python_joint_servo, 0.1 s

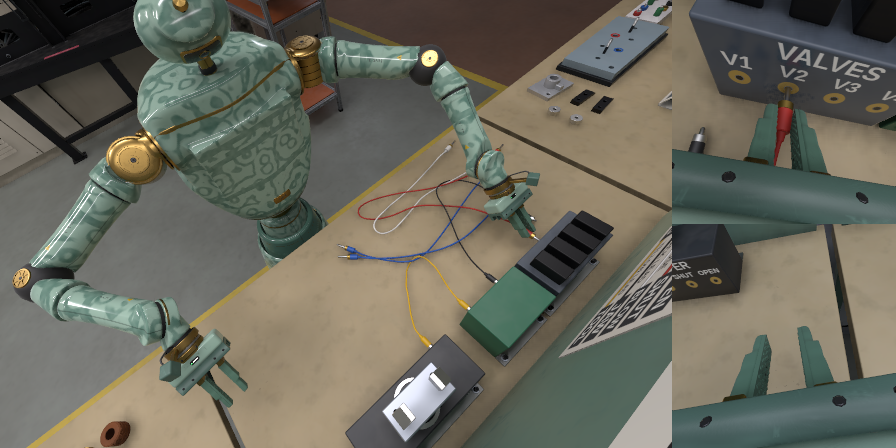R joints 46 74 -50 117 -155 54 33, 551 -359 953, 76 9 -64, 12 -99 0, 28. L joints 95 45 -128 65 32 -13 -90, 702 417 858, 78 0 -62, 0 -100 0, 14. Torso joints 308. Base. Camera 787 -143 1596, -52 24 -82, 62 77 -17
right.servo_j([0.805, 1.296, -0.875, 2.046, -2.699, 0.935, 0.577])
right.gripper.move(0.028)
left.servo_j([1.654, 0.794, -2.233, 1.130, 0.561, -0.225, -1.566])
left.gripper.move(0.014)
torso.move(0.308)
base.move(0.000, 0.000, 0.000)

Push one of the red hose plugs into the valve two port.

right.servo_j([0.808, 1.292, -0.876, 2.042, -2.698, 0.936, 0.573])
left.servo_j([1.659, 0.737, -2.285, 1.048, 0.601, -0.174, -1.575])
left.gripper.move(0.000)
